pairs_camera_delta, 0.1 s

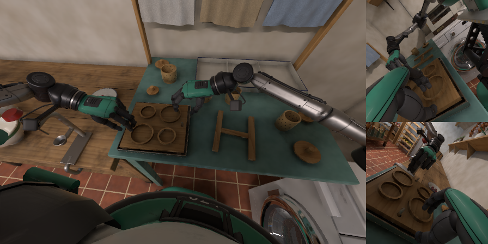R 3 -47 483, -32 50 80, -94 -27 -21, 45, tips 15 13 125, 24 72 126, 6 73 126, -10 43 56, -22 41 51. L -198 18 443, 35 55 75, -93 12 35, 35, tips 16 -22 124, 23 -72 125, 7 -73 125, -10 -40 64, -21 -39 58. Base. Head 14 52. Camera 435, -2 -56 -83

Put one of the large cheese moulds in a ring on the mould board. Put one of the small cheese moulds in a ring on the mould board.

R: position x=+6 y=-16 z=-19 rotation rx=-0.2 ry=+1.8 rz=+1.4 grip=-7 thumb thumb_x=+0 thumb_y=+6 thumb_z=+0 index index_x=+0 index_y=+0 index_z=+0 middle middle_x=+0 middle_y=+0 middle_z=+0 ring ring_x=+0 ring_y=-2 ring_z=+5 little little_x=+0 little_y=-2 little_z=+5 | L: position x=+3 y=-24 z=-15 rotation rx=-0.1 ry=-2.0 rz=-1.5 grip=+1 thumb thumb_x=+0 thumb_y=+1 thumb_z=+0 index index_x=+1 index_y=-1 index_z=+0 middle middle_x=+0 middle_y=+0 middle_z=+0 ring ring_x=+0 ring_y=+0 ring_z=+2 little little_x=+1 little_y=+0 little_z=+1 | base forward=+0 left=+0 turn_left=+0.0 | head pan=-0.1 tilt=+0.0
